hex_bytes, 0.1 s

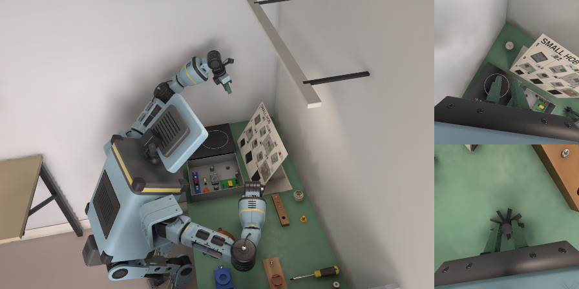R 60 1430 1005, 0 100 0, 94 0 -34, 22. L -28 1101 1583, 27 96 13, 47 -1 -88, 22. Base. Camera 1454, -5 68 73, 100 8 0

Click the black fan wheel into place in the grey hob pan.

8018017CB800800800FFF800800800800800800CCA800800800
